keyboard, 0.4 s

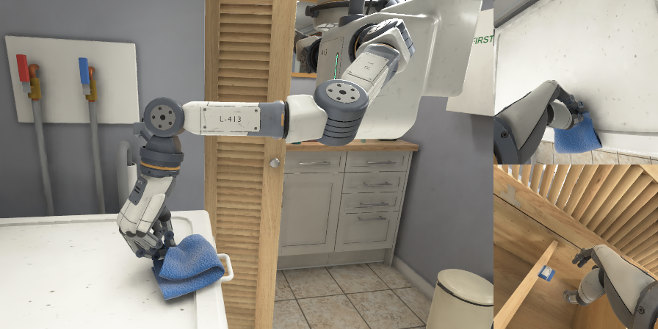R -143 86 1127, -98 12 -16, 16 1 -99, 59, tips 15 10 124, 24 84 126, 6 83 125, -10 40 66, -22 39 59. L -133 278 464, 34 90 26, 70 -43 57, 0, tips 14 -35 126, 24 -49 125, 6 -52 126, -10 -43 56, -22 -42 51. Camera 1256, 1 26 96, 100 -4 0

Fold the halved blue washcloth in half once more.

L> a3 f5 s5 i2 e1 l2 z35 thumb -1 32 4 index 2 -31 3 middle 1 -31 3 ring 0 4 9 little 1 2 8
